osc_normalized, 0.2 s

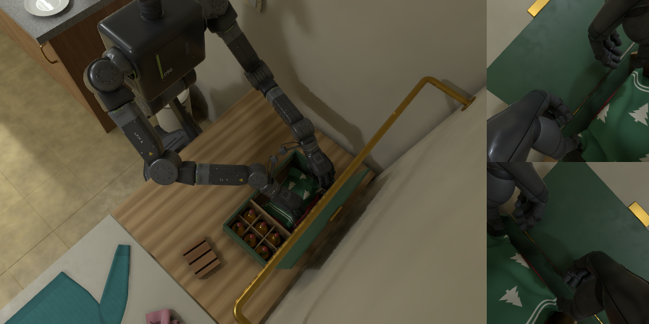R 662 -21 893, 35 0 -94, 90 29 33, 25, tips 15 27 124, 21 66 125, 4 66 125, -13 67 122, -27 69 110. L 664 138 893, 35 0 -94, -89 30 -33, 25, tips 15 -27 124, 21 -67 125, 4 -66 126, -13 -67 122, -28 -68 109. Base. Camera 692 -449 2052, -23 35 -91, 75 66 7

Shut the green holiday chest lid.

[-0.065, -0.012, 0.147, 0.000, 0.000, 0.000, 0.50, 0.000, 0.000, 0.000, 0.000, 0.000, 0.000, 0.000, 0.000, 0.000, 0.000, 0.000, 0.000, 0.000, 0.000, 0.000, -0.074, 0.000, 0.150, 0.000, 0.000, 0.000, 0.49, 0.000, 0.000, 0.000, 0.000, 0.000, 0.000, 0.000, 0.000, 0.000, 0.000, 0.000, 0.000, 0.000, 0.000, 0.000, 0.000, 0.000, 0.000]
